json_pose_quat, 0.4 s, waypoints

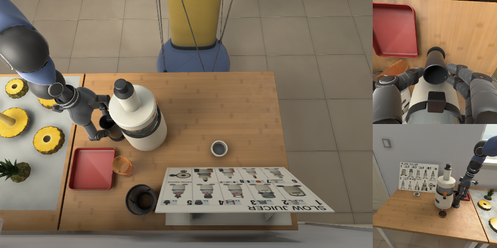R 766 -298 119, 0 21 -98, -100 0 0, 49, tips 0 -36 176, 15 35 177, -15 36 178. Base. Camera 1046 -14 855, -35 -2 -94, -1 100 -2
{"arm": {"position": [0.766, -0.298, 0.119], "rotation": [0.073, -0.702, 0.704, 0.074], "gripper": 0.049, "thumb": [0.000, -0.036, 0.176], "index": [0.015, 0.035, 0.177], "middle": [-0.015, 0.036, 0.178]}, "base": [0.000, 0.000, 0.000]}

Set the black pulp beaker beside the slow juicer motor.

{"arm": {"position": [0.765, -0.296, 0.105], "rotation": [0.063, -0.702, 0.705, 0.075], "gripper": 0.034, "thumb": [0.000, -0.023, 0.173], "index": [0.015, 0.025, 0.175], "middle": [-0.015, 0.025, 0.176]}}
